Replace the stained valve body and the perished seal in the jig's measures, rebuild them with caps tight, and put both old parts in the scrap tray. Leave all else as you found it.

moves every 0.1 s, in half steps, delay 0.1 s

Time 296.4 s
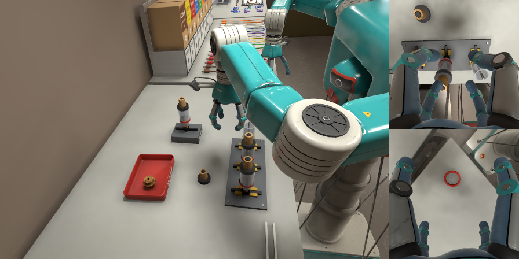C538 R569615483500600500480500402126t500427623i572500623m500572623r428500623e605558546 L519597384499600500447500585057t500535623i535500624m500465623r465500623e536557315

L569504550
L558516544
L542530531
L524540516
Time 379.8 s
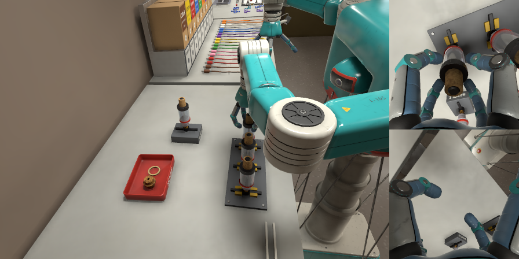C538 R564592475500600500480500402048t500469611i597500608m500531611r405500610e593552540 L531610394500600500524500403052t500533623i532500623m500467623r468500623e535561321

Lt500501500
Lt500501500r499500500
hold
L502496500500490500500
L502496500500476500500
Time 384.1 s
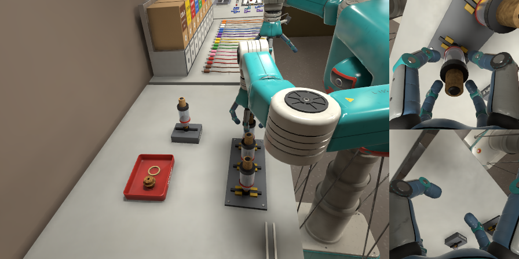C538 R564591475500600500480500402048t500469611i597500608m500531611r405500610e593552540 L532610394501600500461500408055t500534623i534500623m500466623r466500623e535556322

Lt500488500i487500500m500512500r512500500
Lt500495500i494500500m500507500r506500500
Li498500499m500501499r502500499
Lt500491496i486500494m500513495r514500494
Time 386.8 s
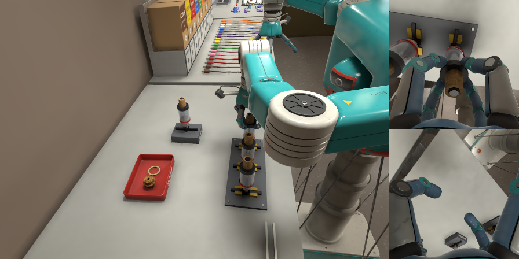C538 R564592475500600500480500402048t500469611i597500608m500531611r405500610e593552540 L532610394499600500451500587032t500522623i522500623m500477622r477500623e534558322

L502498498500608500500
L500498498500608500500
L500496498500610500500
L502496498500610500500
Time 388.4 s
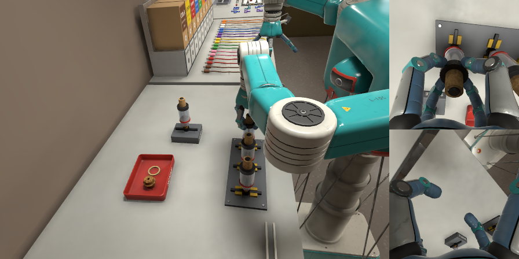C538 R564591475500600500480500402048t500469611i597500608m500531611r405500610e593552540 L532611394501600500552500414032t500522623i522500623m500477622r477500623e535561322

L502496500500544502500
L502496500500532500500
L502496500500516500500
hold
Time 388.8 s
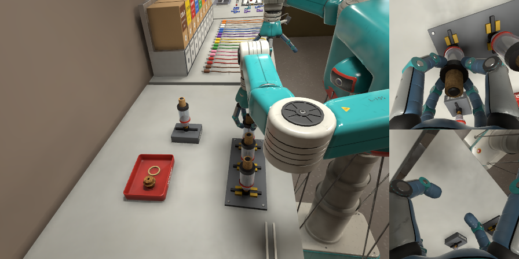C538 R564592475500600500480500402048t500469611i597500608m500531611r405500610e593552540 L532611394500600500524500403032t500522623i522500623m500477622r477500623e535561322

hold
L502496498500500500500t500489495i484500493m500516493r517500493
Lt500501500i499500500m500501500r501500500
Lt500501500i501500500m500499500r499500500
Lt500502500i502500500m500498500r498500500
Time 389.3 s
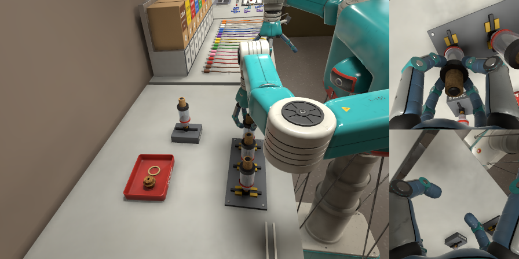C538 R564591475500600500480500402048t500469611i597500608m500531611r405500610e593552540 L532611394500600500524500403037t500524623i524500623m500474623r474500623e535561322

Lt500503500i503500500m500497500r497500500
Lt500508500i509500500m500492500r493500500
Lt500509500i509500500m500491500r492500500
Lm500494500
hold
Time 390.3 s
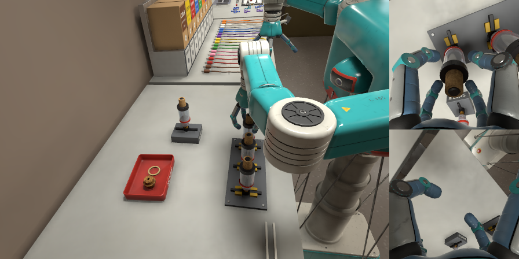C538 R564591475500600500480500402048t500469611i597500608m500531611r405500610e593552540 L532611394500600500526500403055t500534623i534500623m500466623r466500623e535561322

L502496500500470500500
L502496500500456500500e500492500
L502496500500442500500
L502496500500430500500
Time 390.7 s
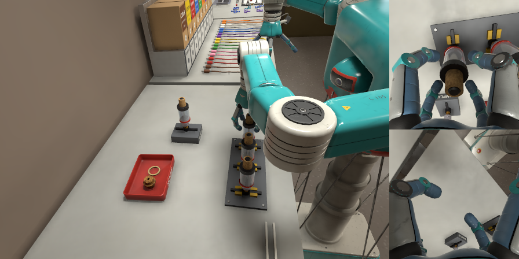C538 R564591475500600500480500402048t500469611i597500608m500531611r405500610e593551540 L532610394500600500554500416055t500534623i535500623m500466623r466500623e535560322

L502498500500416500500
L502498500500402500500
L502498500500394500500
L502498498500392500500
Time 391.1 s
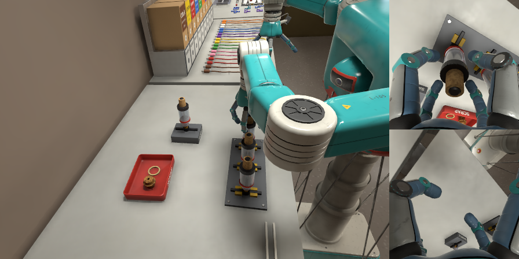C538 R564592475500600500480500402048t500469611i597500608m500531611r405500610e593551540 L532611394500600500595500470055t500534623i535500623m500466623r466500623e535560322

L502498498500392500500
L502496498500392500500
L502496498500392500500
L500496500500392500500
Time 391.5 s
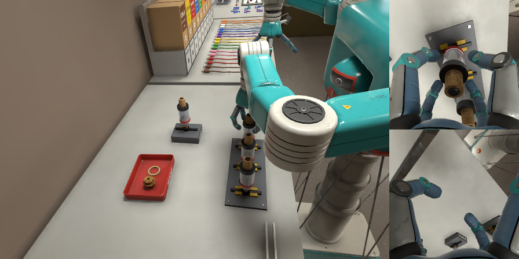C538 R564592475500600500480500402048t500469611i597500608m500531611r405500610e593551540 L532611394500600500588500548055t500534623i535500623m500466623r466500623e535560321

L500496500500392500500
L502496500500390502500
L502496500500390502500e500490502
L502496498500392500500
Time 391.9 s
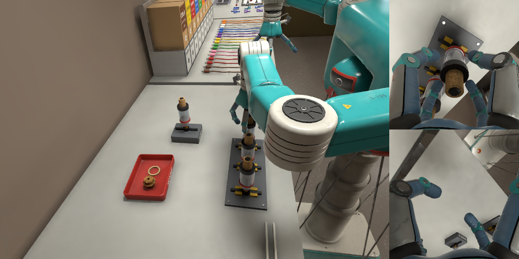C538 R564592475500600500480500402048t500469611i597500608m500531611r405500610e593552540 L532611394499600500526500597055t500534623i535500623m500466623r466500623e535559322

L502496498500392500500
L504496501500392500500
L504496501500392500500
L502496500500390500500
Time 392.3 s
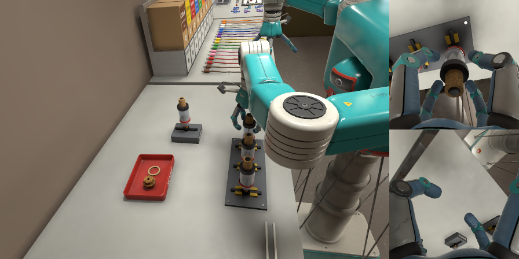C538 R564591475500600500480500402048t500469611i597500608m500531611r405500610e593552540 L532611394500600500448500586055t500534623i535500623m500466623r466500623e535558322

L502498500500390500500
L502498500500392500500
L502498500500392500500
L500496500500392500500
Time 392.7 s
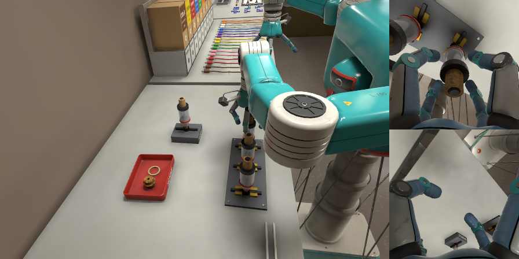C538 R564591475500600500480500402048t500469611i597500608m500531611r405500610e593552540 L532611394500600500402500522055t500534623i535500623m500466623r466500623e535558322

L500496498500392500500
L500496498500390500500
L502496498500396500500
L502496500500408500500
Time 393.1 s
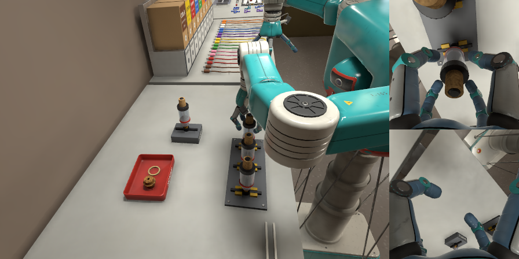C538 R564592475500600500480500402048t500469611i597500608m500531611r405500610e593552540 L532611394500600500416500446055t500534623i535500623m500466623r466500623e535558321

L502496500500422500500e500490500
L500494500500436500500
L500494498500450500500
L502496498500462500500
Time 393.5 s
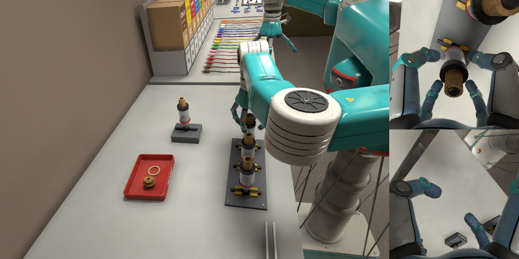C538 R564591475500600500480500402048t500469611i597500608m500531611r405500610e593552540 L531611394500600500452500412055t500534623i535500623m500466623r466500623e535556321

L502498500500476500500
hold
hold
L502496498
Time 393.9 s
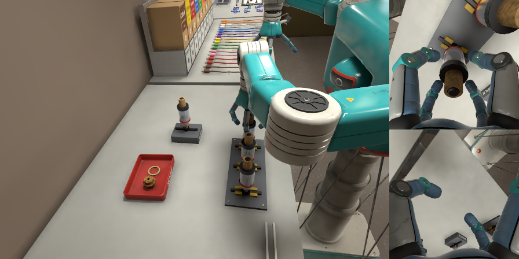C538 R564592475500600500480500402048t500469611i597500608m500531611r405500610e593552540 L532611394500600500462500408055t500534623i535500623m500466623r466500623e535556321

hold
Lt500492500i492500500m500508500r509500500
Lt500489500i488500500m500512500r512500500
Lt500488500i488500500m500512500r512500500
Lt500496499i495500498m500505498r506500498
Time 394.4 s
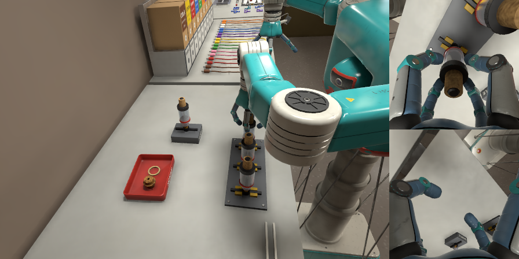C538 R564592475500600500480500402048t500469611i597500608m500531611r405500610e593552540 L532611394501600500461500408036t500525623i525500623m500475623r475500624e535556321

Lt500487494i481500491m500519491r520500490
Lt500477486i467500479m500533479r534500478
Lt500472482i462500472m500539472r539500471
Lt500473483i463500473m500538473r538500472
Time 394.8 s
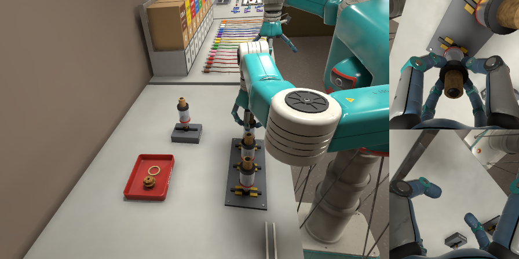C538 R564591475500600500480500402048t500469611i597500608m500531611r405500610e593552540 L532611394501600500461500408032t500522621i523500622m500477622r477500622e535556321

Lt500478488i469500481m500532481r532500480
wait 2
L502496500500510500500
L502496500500524500500
L502496500500538500500
L500496500500550500500
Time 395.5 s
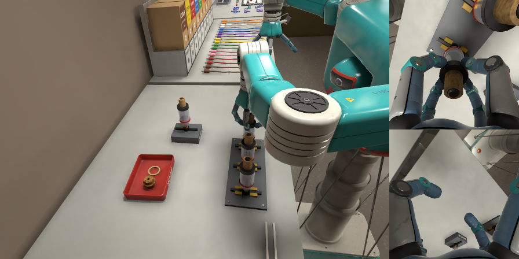C538 R564591475500600500480500402048t500469611i597500608m500531611r405500610e593552540 L532611394501600500451500413032t500522621i523500622m500477622r477500622e535557321

L500496500500564500500
L502496498500578502500
L502496498500592502500
L502496500500602500500
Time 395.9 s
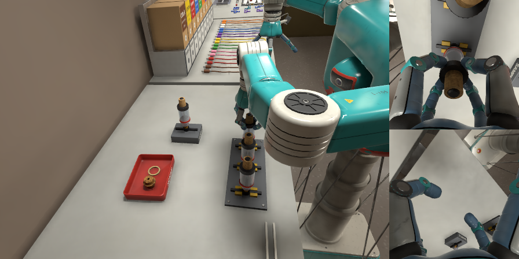C538 R564592475500600500480500402048t500469611i597500608m500531611r405500610e593552540 L531611394500600500414500448032t500522621i523500622m500477622r477500622e535557321

L502496500500608500500
L502496500500610500500
L502494500500608500500
L502494500500608500500
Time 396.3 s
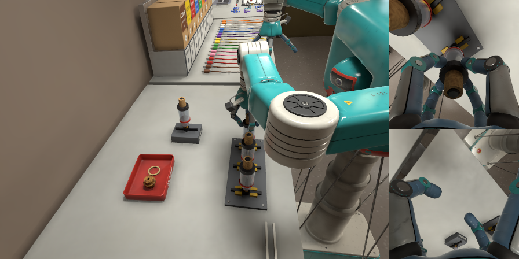C538 R564592475500600500480500402048t500469611i597500608m500531611r405500610e593552540 L531611394500600500403500525032t500522621i523500622m500477622r477500622e535558322

L502496500500610500500
L502496500500610500500
L502496498500608500500
L502496498500608500500
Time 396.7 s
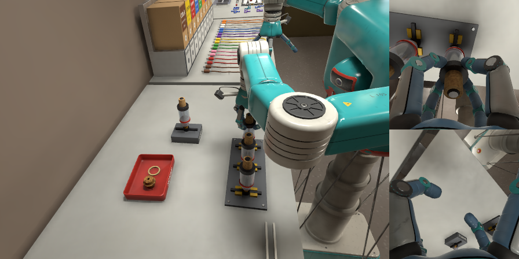C538 R564591475500600500480500402048t500469611i597500608m500531611r405500610e593552540 L531611394500600500451500587032t500522621i523500622m500477622r477500622e535559322

L502496500500608500500
L502496500502610500500
L502496500502610500500
L504496499500608500500
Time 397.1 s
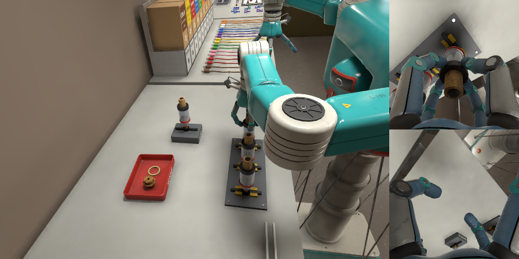C538 R564592475500600500480500402048t500469611i597500608m500531611r405500610e593552540 L531611394500600500529500596032t500522621i523500622m500477622r477500622e535560321

L504496501500608500500
L502496500500610500500
L500496500500610500500e500494500
L500496500500608500500
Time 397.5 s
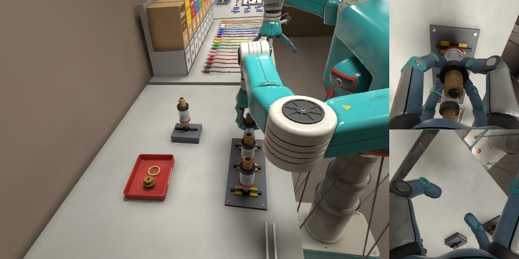C538 R564591475500600500480500402048t500469611i597500608m500531611r405500610e593552540 L532611394500600500589500545032t500522621i523500622m500477622r477500622e535560322

L502496500500608500500
L502496500500610500500
L502496498500610500500
L502496498500606500500
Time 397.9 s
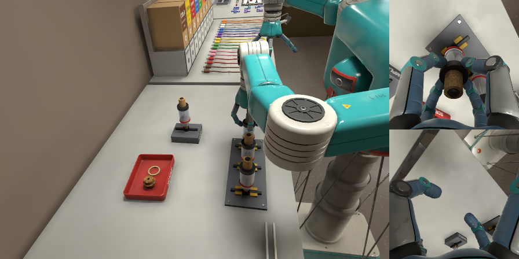C538 R564592475500600500480500402048t500469611i597500608m500531611r405500610e593552540 L532611394500600500594500467032t500522621i523500622m500477622r477500622e535560322

L502496498500598500500
L502496500500586500500
L502496500500572500500
L502496498500558500500
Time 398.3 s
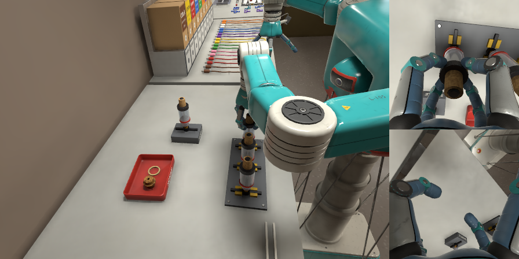C538 R564592475500600500480500402048t500469611i597500608m500531611r405500610e593552540 L532611394500600500552500414032t500522621i523500622m500477622r477500622e535561322

L502496498500544500500
L502496500500532500500
L502496500500516500500
hold
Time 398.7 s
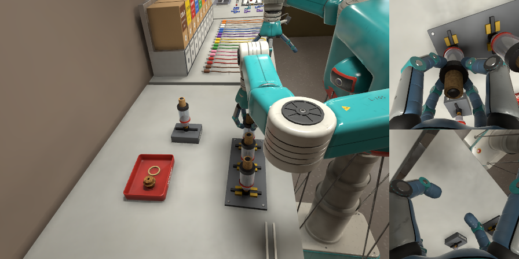C538 R564592475500600500480500402048t500469611i597500608m500531611r405500610e593552540 L532611394501600500524500403032t500522621i523500622m500477622r477500622e535561322

hold
Lt500483491i475500487m500526486r525500486
Lt500494498i491500497m500509497r509500497
Lt500501500i501500500m500499500r499500500
Lt500502500i502500500m500498500r498500500
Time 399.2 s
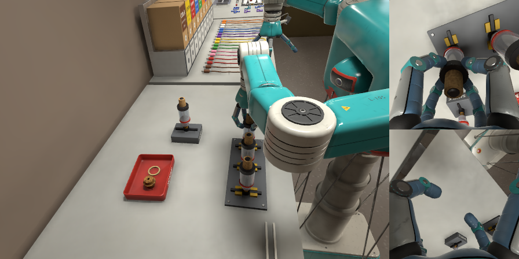C538 R564592475500600500480500402048t500469611i597500608m500531611r405500610e593552540 L532611394501600500524500403034t500524622i524500622m500476622r476500622e535561322

Lt500503500i503500500m500497500r498500500
Lt500503500i503500500m500497500r497500500
Lt500508500i508500500m500492500r492500500
Lt500507501
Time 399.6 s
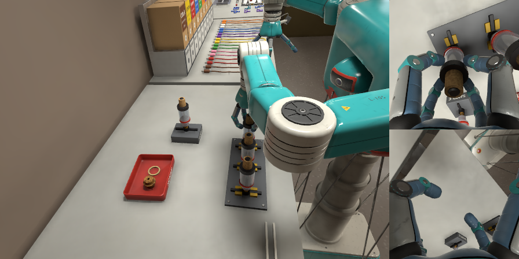C538 R564591475500600500480500402048t500469611i597500608m500531611r405500610e593552540 L532611394501600500524500403044t500528622i528500622m500471622r472500623e535561322

Lt500506501i506500501m500494501r494500501
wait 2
Li501500500r499500500
hold
L502498498500490500500
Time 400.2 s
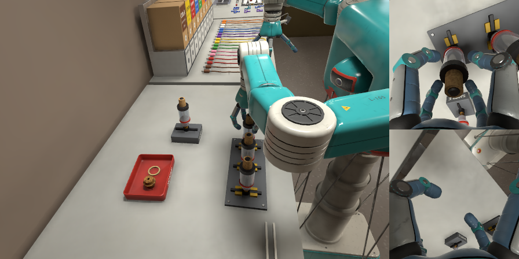C538 R564592475500600500480500402048t500469611i597500608m500531611r405500610e593552540 L532611394501600500524500403055t500534623i534500623m500465623r466500623e535561322

L502498498500476500500
L502496500500462500500
L502496500500450500500
L500496500500436502500
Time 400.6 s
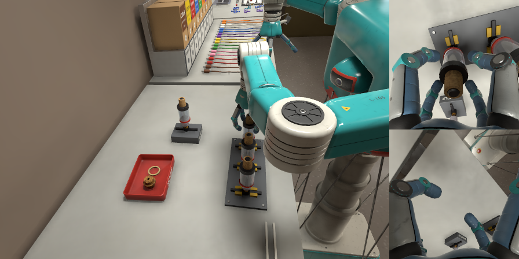C538 R564591475500600500480500402048t500469611i597500608m500531611r405500610e593552540 L532611394501600500544500410055t500534623i534500623m500465623r466500623e535561322

L500496500500424502500
L500496500500410500500
L502496500502398500500
L502496500502392500500
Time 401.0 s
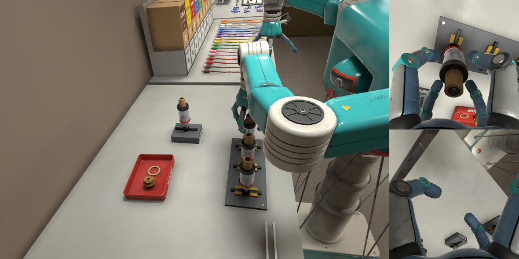C538 R564591475500600500480500402048t500469611i597500608m500531611r405500610e593552540 L531611394500600500587500451055t500534623i534500623m500465623r466500623e535561322

L500496500500390500500
L500496500500390500500e500490500
L502496498500392500500
L504494499500392500500
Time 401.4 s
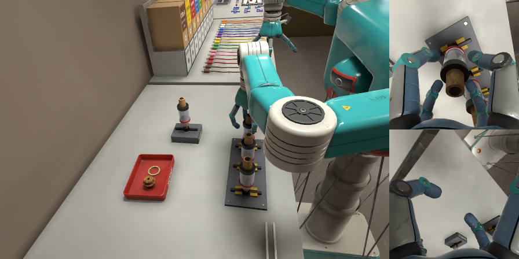C538 R564592475500600500480500402048t500469611i597500608m500531611r405500610e593552540 L531611394500600500595500530055t500534623i534500623m500465623r466500623e535559321

L504494501500392500500
L502496500500392500500
L502496500500392500500
L502496500500390500500
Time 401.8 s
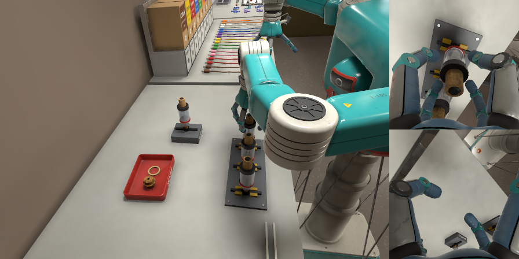C538 R564592475500600500480500402048t500469611i597500608m500531611r405500610e593552540 L532611394500600500545500589055t500534623i534500623m500465623r466500623e535559322

L502494500500390500500
L502494500500392500500
L502496500500392500500
L502496498500392500500
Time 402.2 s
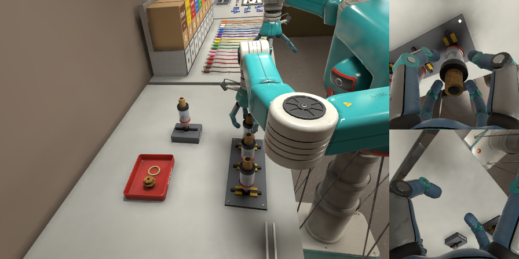C538 R564591475500600500480500402048t500469611i597500608m500531611r405500610e593552540 L532610394500600500466500594055t500534623i534500623m500465623r466500623e535559322

L502496498500392500500
L502496500500392500500
L502496500500390500500
L500496498500390500500
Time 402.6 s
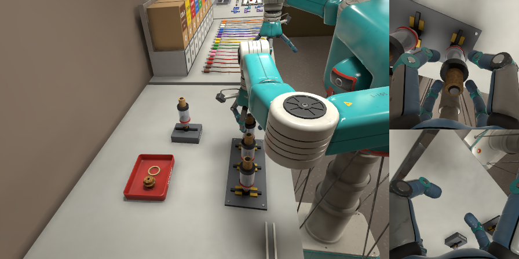C538 R564591475500600500480500402048t500469611i597500608m500531611r405500610e593552540 L532610394500600500409500541055t500534623i534500623m500465623r466500623e535558322

L500498498498392500500
L502498498498392500500e500490502
L504496501500394500500
L502494500500402500500
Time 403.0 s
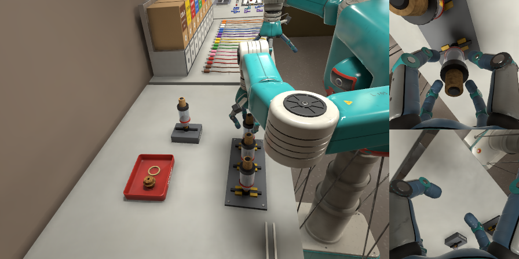C538 R564592475500600500480500402048t500469611i597500608m500531611r405500610e593552540 L532611394500600499407500463055t500534623i534500623m500465623r466500623e535557322

L502494500500414500500
L500496500500428500500
L500496498500442500500
L502496498500456500500
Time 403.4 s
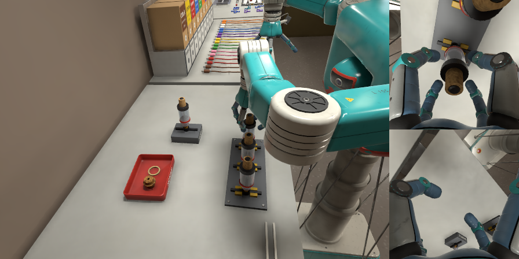C538 R564592475500600500480500402048t500469611i597500608m500531611r405500610e593552540 L532610394501600500445500417055t500534623i534500623m500465623r466500623e535556321

L502496500500470500500
L502498500500484500500
L502498500
hold
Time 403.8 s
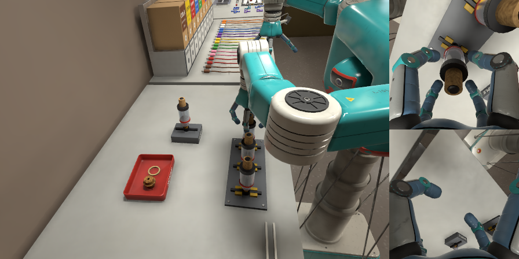C538 R564592475500600500480500402048t500469611i597500608m500531611r405500610e593552540 L532610394501600500462500408055t500534623i534500623m500465623r466500623e535556321

hold
L502494500t500492500i492500500m500509500r509500500
Lt500488500i488500500m500512500r512500500
L500494498t500488500i488500500m500513500r513500500
Lt500496499i494500498m500506498r506500498
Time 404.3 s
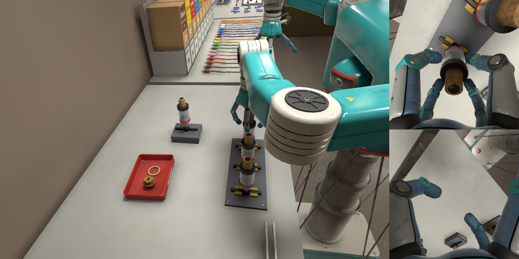C538 R564591475500600500480500402048t500469611i597500608m500531611r405500610e593552540 L532610394501600500462500408038t500525623i527500623m500474624r474500624e535556321

Lt500486493i479500490m500522489r522500489
Lt500474484i465500476m500537475r536500475
L502496500t500476486i467500479m500534478r534500478
Li468500480m500533479r533500479
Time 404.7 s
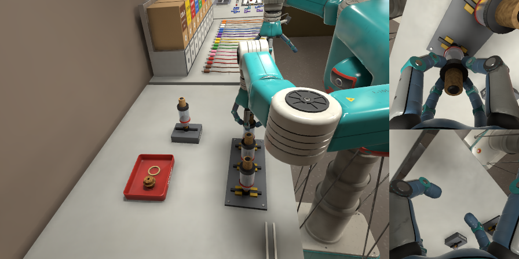C538 R564592475500600500480500402048t500469611i597500608m500531611r405500610e593552540 L531610394501600500461500408032t500522622i523500622m500477622r477500622e535556321

Lr532500480
L502496500500510502500
L502496500500522502500
L502496498500536500500
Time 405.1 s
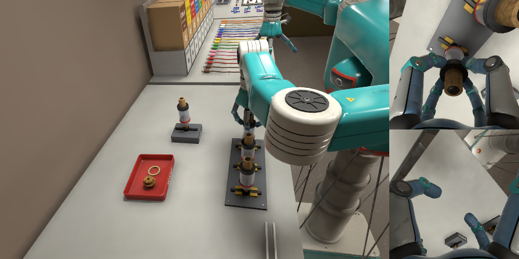C538 R564591475500600500480500402048t500469611i597500608m500531611r405500610e593552540 L531610394500600500457500410032t500522622i523500622m500477622r477500622e535556322

L502496498500548500500
L502496498500562500500
L502496500500574500500
L502496500500588500500
